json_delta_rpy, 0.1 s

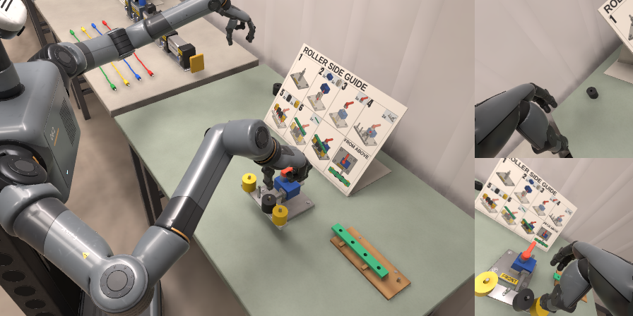R 639 -152 189, 3 1 -100, 96 28 3, 58, tips 16 9 123, 27 84 125, 6 84 125, -13 41 67. L 651 558 191, 0 0 -100, -97 -26 0, 58, tips 17 -10 124, 27 -84 125, 6 -84 125, -13 -40 67. Base. Camera 424 -775 892, 11 71 -70, 99 -16 0

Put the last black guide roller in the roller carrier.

{"right": {"position": {"x": 0.1, "y": -0.2, "z": -0.3}}, "left": {"grip": 0.61}, "base": {"forward": 20.9, "left": -0.3, "turn_left": -2.2}}
